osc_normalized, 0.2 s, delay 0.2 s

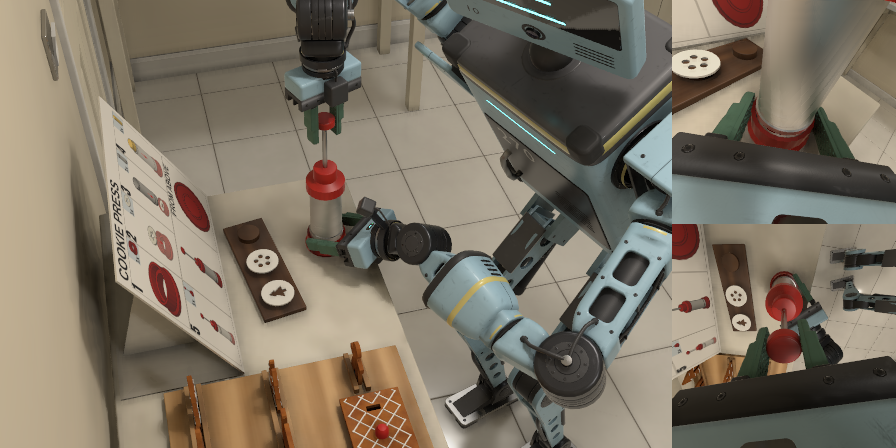R 465 -138 255, 0 1 -100, -100 -4 0, 33. L 466 -138 27, 37 -85 -37, -92 -40 -1, 67. Base. Camera 1039 791 1135, -38 -60 -71, -84 54 -1

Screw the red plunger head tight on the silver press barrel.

[-0.002, 0.003, -0.001, 0.001, -0.001, 0.005, 0.21, 0.000, 0.000, 0.000, 0.000, 0.000, 0.000, -0.06, 0.000, 0.000, 0.000]
